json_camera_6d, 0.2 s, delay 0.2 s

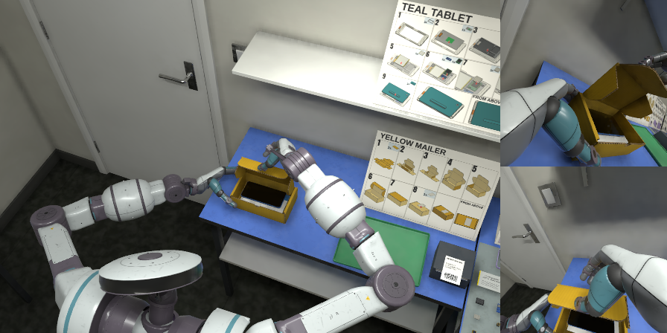R 53 -20 1861, -58 35 74, 40 -67 63, 40, tips 21 28 153, 30 88 155, 6 89 154. L -36 88 2020, 88 47 0, -40 74 -54, 119, tips 22 11 152, 30 -137 148, 6 -132 155. Base. Camera 2487, -6 -61 -79
{"right": {"position": [0.053, -0.020, 1.861], "rotation": [-0.713, -0.657, -0.246, 0.401, -0.669, 0.626], "gripper": 0.040, "thumb": [0.021, 0.028, 0.153], "index": [0.030, 0.088, 0.155], "middle": [0.006, 0.089, 0.154]}, "left": {"position": [-0.036, 0.088, 2.020], "rotation": [0.250, -0.475, -0.844, -0.397, 0.744, -0.537], "gripper": 0.119, "thumb": [0.022, 0.011, 0.152], "index": [0.030, -0.137, 0.148], "middle": [0.006, -0.132, 0.155]}, "base": [0.000, 0.000, 0.000]}

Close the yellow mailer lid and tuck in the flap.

{"right": {"position": [0.053, -0.014, 1.869], "rotation": [-0.717, -0.650, -0.251, 0.400, -0.679, 0.616], "gripper": 0.040, "thumb": [0.022, 0.028, 0.153], "index": [0.030, 0.088, 0.155], "middle": [0.006, 0.089, 0.154]}, "left": {"position": [-0.036, 0.088, 2.020], "rotation": [0.257, -0.477, -0.841, -0.398, 0.741, -0.542], "gripper": 0.110, "thumb": [0.021, -0.003, 0.154], "index": [0.030, -0.121, 0.153], "middle": [0.005, -0.113, 0.157]}, "base": [0.000, 0.000, 0.000]}
